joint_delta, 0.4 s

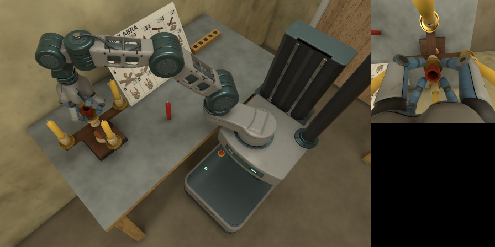R joints 70 -34 36 52 4 92 9, 490 -438 232, 0 0 -100, 66 -76 0, 54, tips 0 -37 158, 36 0 157, 0 36 157, -36 0 157. Torso joints 595. Base. Camera 595 137 938, -37 -36 -86, -71 71 1

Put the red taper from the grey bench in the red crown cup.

R447573483475476542504501t500500500i500500500m500500501r500500500
